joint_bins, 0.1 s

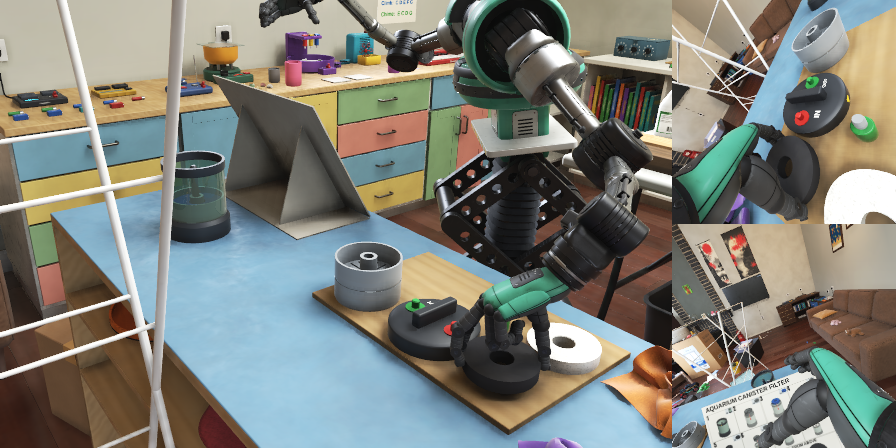R joints 61 46 -27 109 -89 60 -130, 520 -67 393, -14 85 -51, 97 22 12, 96, tips 15 -12 123, 21 106 124, 4 106 125, -13 107 122, -28 104 102. L joints -34 42 76 67 85 -76 -76, 134 754 41, 3 12 -99, -100 4 -2, 94, tips 15 7 124, 24 -102 125, 6 -102 125, -10 -40 61, -21 -40 54. Torso joints 224. Base. Camera 309 1463 526, 6 -92 -39, -100 -7 1

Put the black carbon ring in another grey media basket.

128 128 128 128 128 128 128 255 128 128 128 128 128 128 128 128 128 128 128 128 128 128 128 123 127 136 140 126 125 139 211 128 128 128 128 128 128 128 128 128 128 128 128 128 128 127 128 128 128 128
